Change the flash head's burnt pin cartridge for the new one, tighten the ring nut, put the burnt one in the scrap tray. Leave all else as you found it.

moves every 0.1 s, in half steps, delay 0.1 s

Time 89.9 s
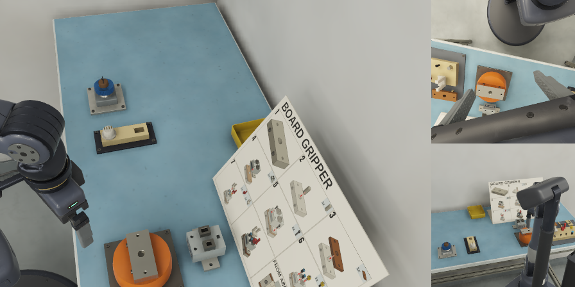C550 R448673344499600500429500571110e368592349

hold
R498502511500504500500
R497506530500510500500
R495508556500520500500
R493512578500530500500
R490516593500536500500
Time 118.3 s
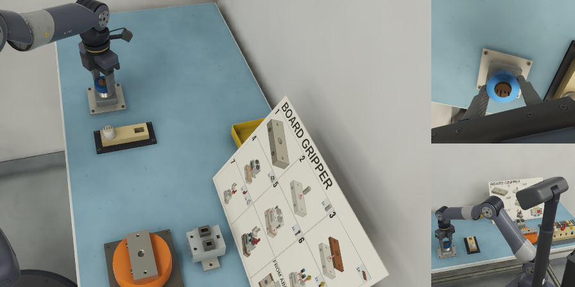C550 R440713475500600500573500432053e404619407

hold
hold
R499488498
R499474498
R500456497
R506444498500502500500
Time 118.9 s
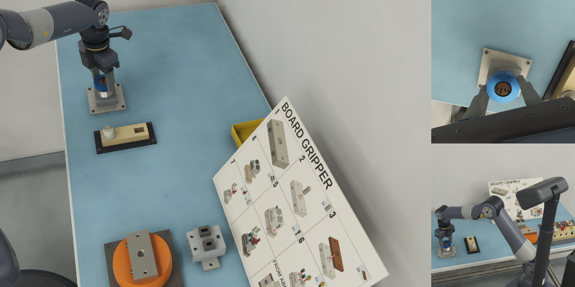C550 R439709475500600500574500432053e403618405

R523450500500508500500
R545464504500512500500
R569484506500514500500
R586500508500516500500
R582526509500516500500
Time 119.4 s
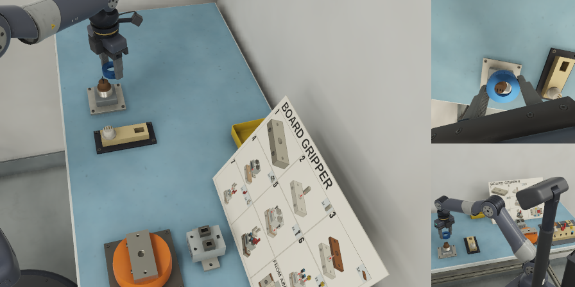C550 R451700476500600500567500426053e410623407

R568548507502518499500
R545572504502518499500
R524584502502516499500
R510580500500512500500
R502558499500506500500
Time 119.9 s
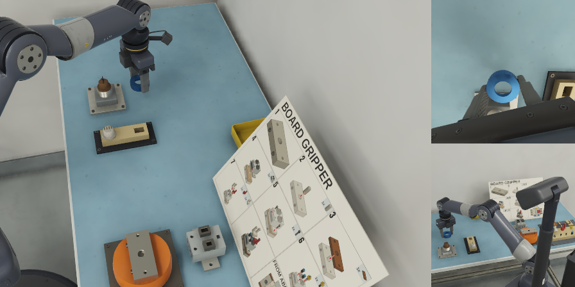C550 R465718478500600500554500416053e418635413

R500540497
R499524498
hold
R499500498
hold
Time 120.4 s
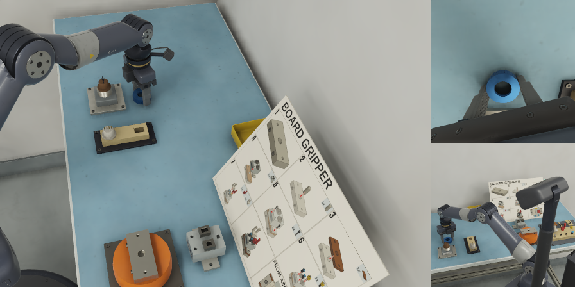C550 R465726478500600499553500415053e419637414

hold
R500500497502500499510
R500500497502500499509
hold
hold
R499488498
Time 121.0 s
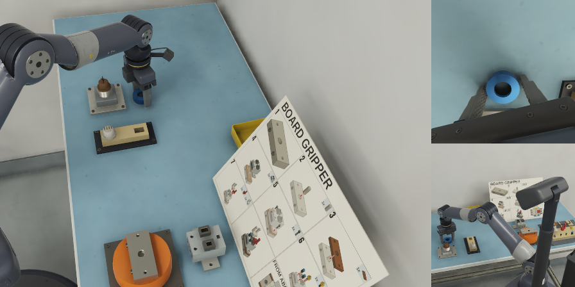C550 R465726478500600500553500415062e419637414

R499470498
R499448498503498498500
R497428500508496491500
R486416498511496484500
R471420494514494482500
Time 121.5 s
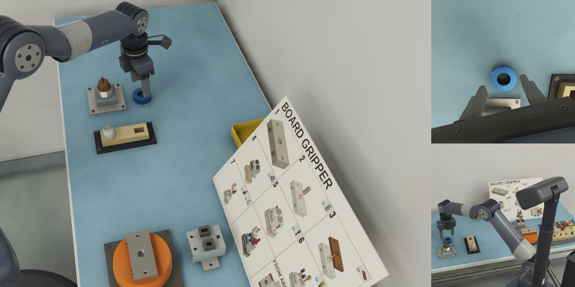C550 R464712478507600505555501416062e414627409

R451434492514492479500
R434458489514494479500
R422480489514494479500
R420496487514494479500
R436514488512494483500
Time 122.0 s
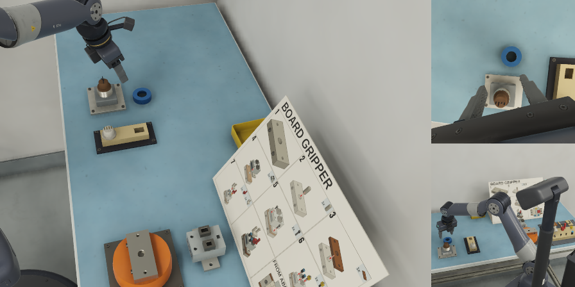C550 R446702476525595519560500420062e398609397

R457532492509494486500
R479540496507496490500
R490536497
R498524497
hold
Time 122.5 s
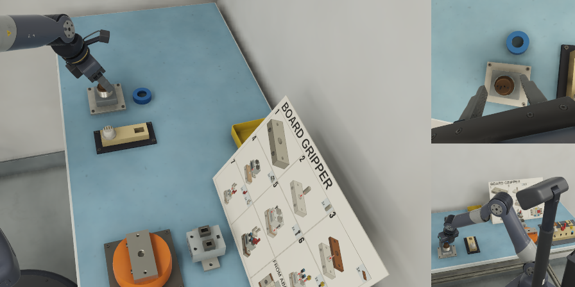C550 R440711475532591525563500422062e394608397

hold
R500498497
hold
R502498499500500500460
R500498497500500500460
R500498497500500500460
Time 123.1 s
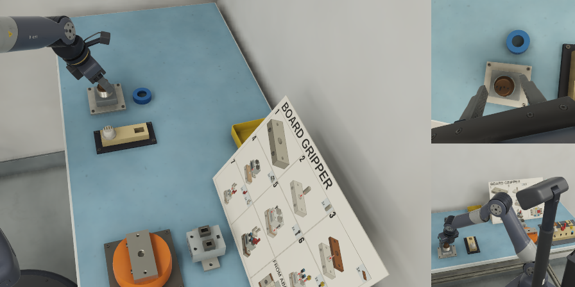C550 R440711475532591525563500422052e394609397

R500498497500500500460
R500498497500500500460
R500498497500500500466
hold
hold
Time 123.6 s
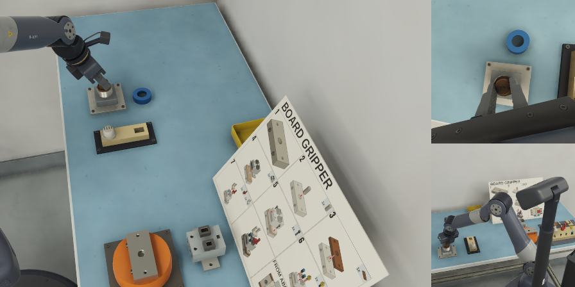C550 R440711475532591525563500422025e394609397

R500492497
R500480497
R505468496
R515458494500502500500
R536464485500508500500
R565476476500512500500
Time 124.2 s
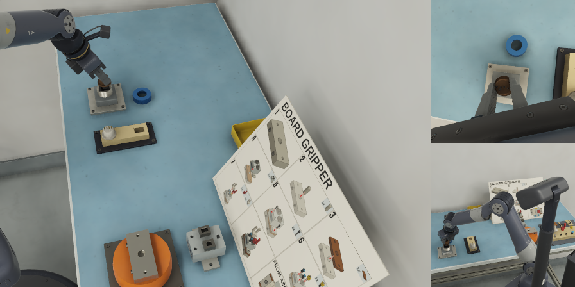C550 R442704474532591525562500421025e394607393

R586490471500512500500
R598496467500514500500
R599498465500516500500
R602498463500516500500
R604498462500516500500
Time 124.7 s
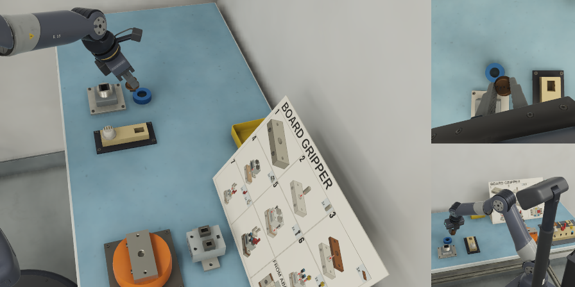C550 R467702466534592520551500414025e405610393

R602498466499516498500
R602498466500518497500
R601498464502516499500
R601498464502516499500
R601498464500516497500
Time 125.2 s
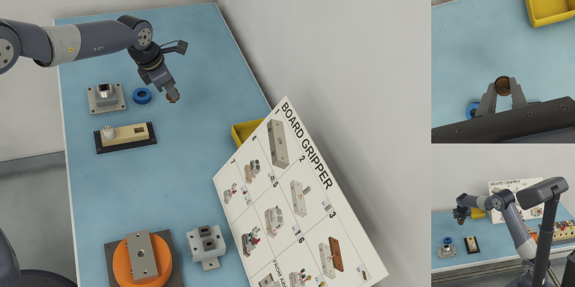C550 R495702457537592515537500407025e419617393

R602500463500516497500
R602500463500516497500
R601504464500516497500
R601508464500516497500
R595514466500516497500
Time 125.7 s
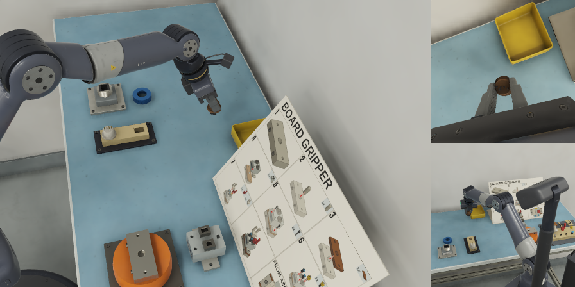C550 R523703448540591509522500403025e435632394

R592518469500516497500
R575518474500512497500
R554512479500508497500
R530504487
R511502494
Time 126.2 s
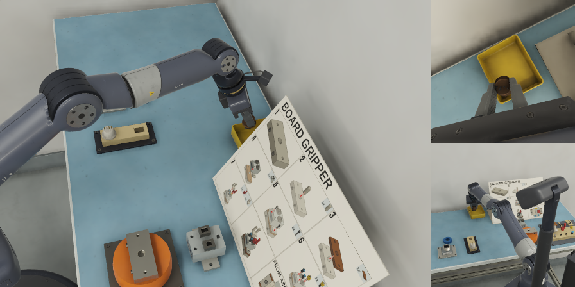C550 R543708441542591504511499401025e446650394

hold
hold
hold
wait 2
R498496501
hold
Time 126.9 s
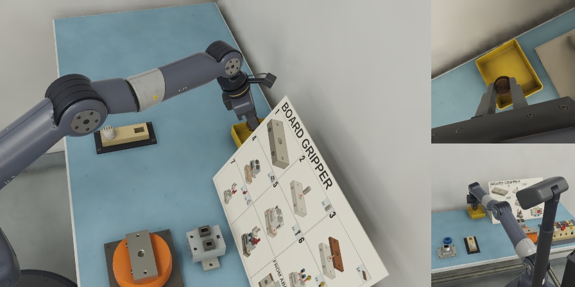C550 R544708441542590504511499401025e447651394

R497498500
hold
hold
R500510490501502502500
R501526484
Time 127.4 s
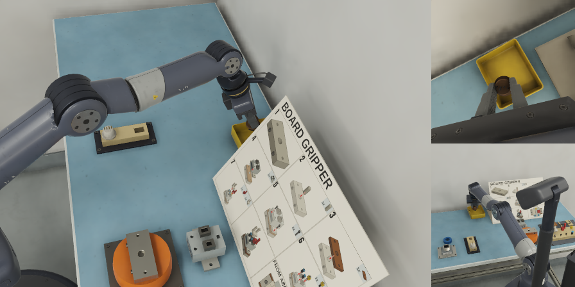C550 R544709440542591504511500401025e447651394

R500542487501500502500
R498546494500500503500
R499538498
R499522498
R499510498
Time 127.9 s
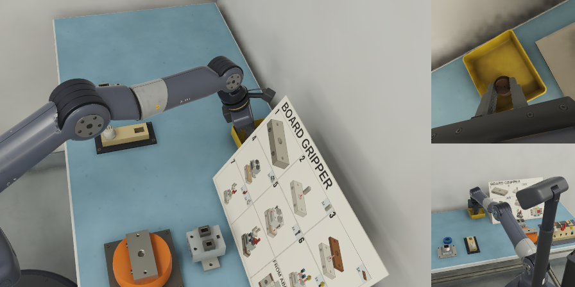C550 R544719439540591504511500401025e448653394

hold
hold
R499498498500500500514
hold
hold
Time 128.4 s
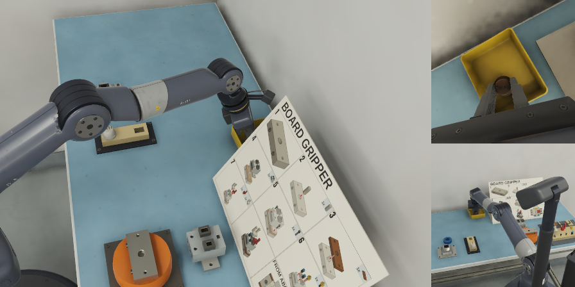C550 R544719439540591504511500401037e448654394

hold
R497494500
R492478499
R485460496
R472452496
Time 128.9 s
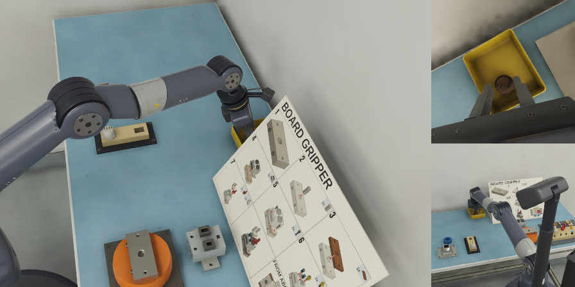C550 R542715439540591504511500401039e447650393

R456452498500500503500
R428464497499500508500
R404478495500500513500
R391484495499500516500
R389486496499500516500
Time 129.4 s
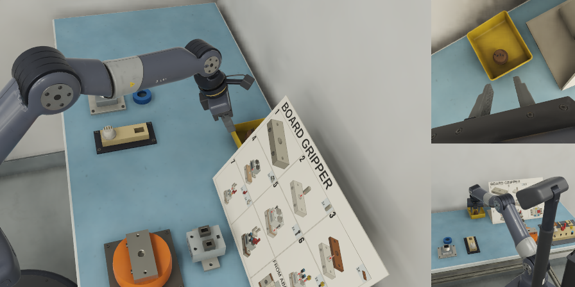C550 R522707438533594504511500401039e435629390

R386490495498500517500
R384494495498500517500
R386498495498500517500
R386500495498500517500
R386500495499500516500
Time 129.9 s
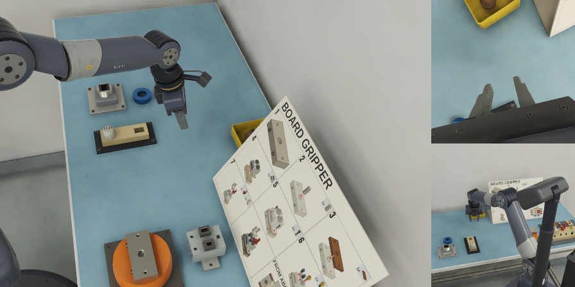C550 R491706437519598502510500401039e420614387

R386500495499500516500
R386500495498500517500
R385500497498500517500
R392500496498500514500
R402502496498500514500
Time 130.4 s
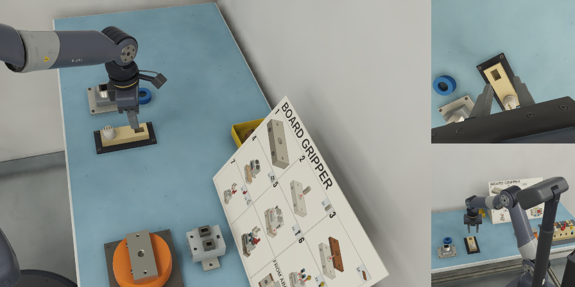C550 R460706436506600501510500401039e406605383

R426506498498500511500
R452510499499500508500
R476508498
hold
hold
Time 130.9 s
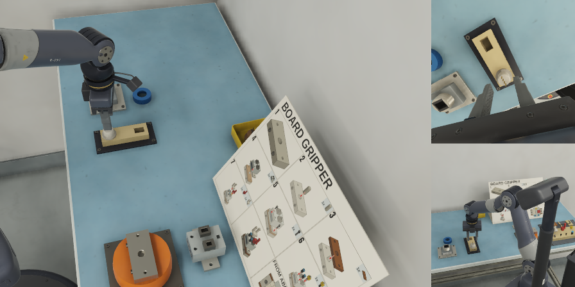C550 R449708436500600500511500401039e402603382

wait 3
R502502499
hold
hold
R500498497
hold
R499500498
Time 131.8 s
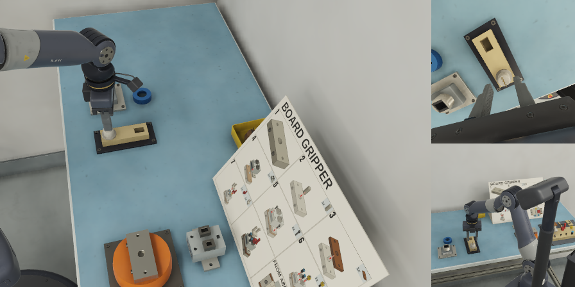C550 R449708436500600500511500401039e403603382

R496510498
R492524496
R494536495
R496540498
R499534498
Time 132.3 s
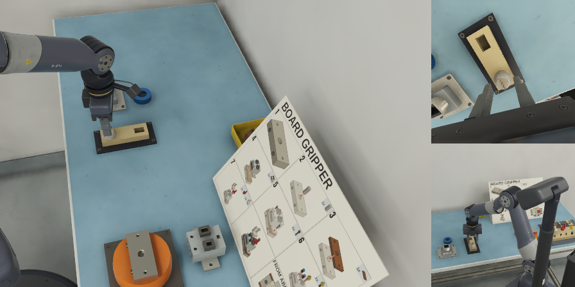C550 R448715436500600500511500401039e404605385

R499526498
hold
R499502498
hold
hold
R500498497501500502460
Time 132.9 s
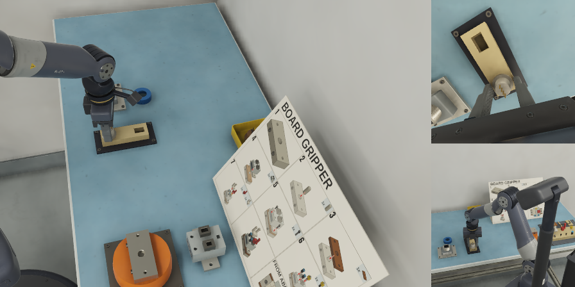C550 R448719436500600500511500401039e405606386

hold
hold
hold
hold
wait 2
R499490498
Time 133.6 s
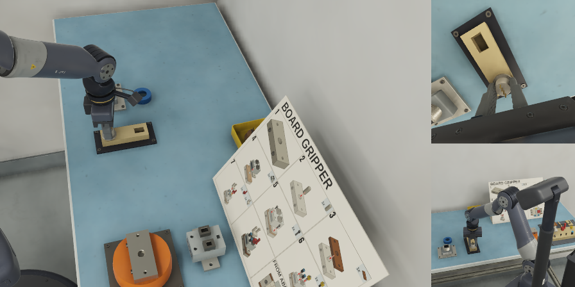C550 R448719435500600500511500401025e405606386

R499476498500502500500
R500458500500510500500
R499444506500524500500
R494444525500544500500
R490452543500562500500
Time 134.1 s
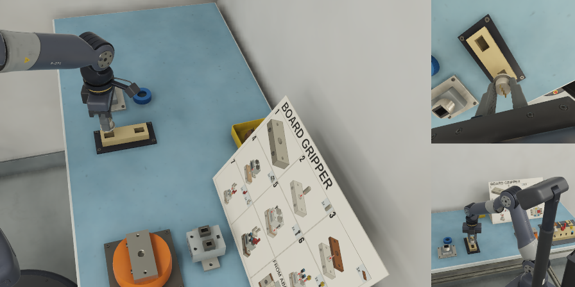C550 R447707438500600500492500400025e402603383

R487470560500572500500
R484484572501578502500
R483494578501578502500
R483498578500578500500
R482500576500578500500
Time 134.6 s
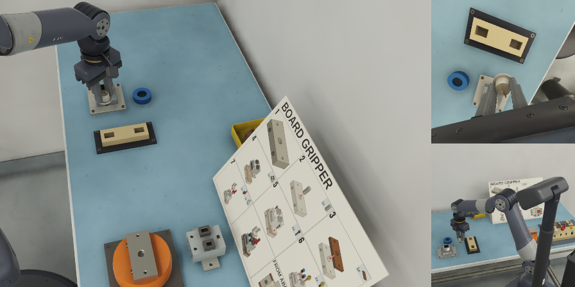C550 R443703457500600499428500431025e402609393

R482500576503578500500
R486504568503572500500
R488510557501564502500
R491518534501544502500
R496522515500528500500
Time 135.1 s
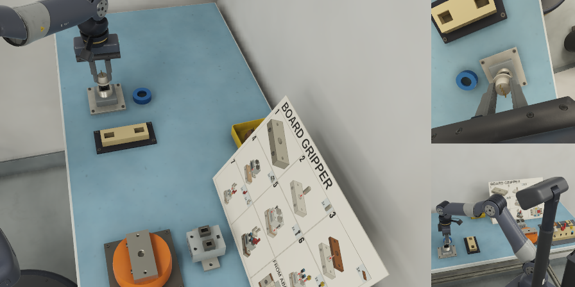C550 R440706474500600500401500484025e403617404

R498514501
hold
R500498497502500499500
R500498497
hold
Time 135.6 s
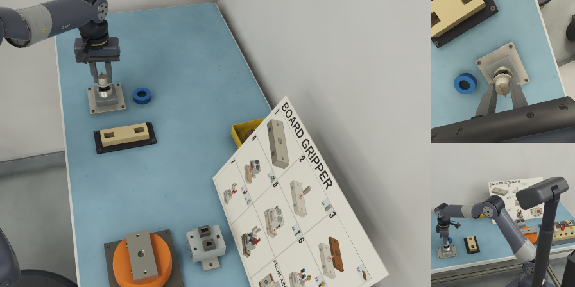C550 R439708475501600500401501490025e403618405

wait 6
R499500496
R498502497
R499506498501500502500
R500508497
R500508497
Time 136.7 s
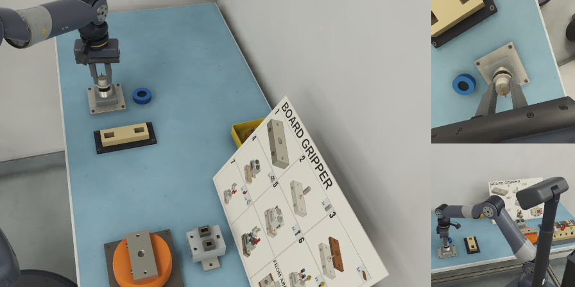C550 R439709475500600500401500490025e403618405

R500506497
R500506497
R500508497
R499508498
R499506498
